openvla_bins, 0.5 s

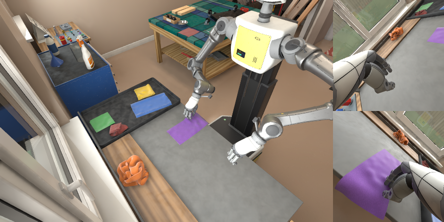R 182 37 1398, 7 70 72, -71 53 -45, 16, tips 16 34 134, 25 66 135, 6 67 135, -11 67 131. L 347 226 949, 7 69 72, 95 -25 15, 30, tips 15 -28 135, 24 -74 136, 6 -74 135, -11 -74 132. Base. Camera 1061, -7 -69 -72

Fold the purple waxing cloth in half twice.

128 129 130 128 128 128 39 128 128 128 128 128 128 128 128 128 128 128 128 128 128 128 128 128 128 73 128 128 128 128 128 128 128 128 128 128 128 128 128 128 128
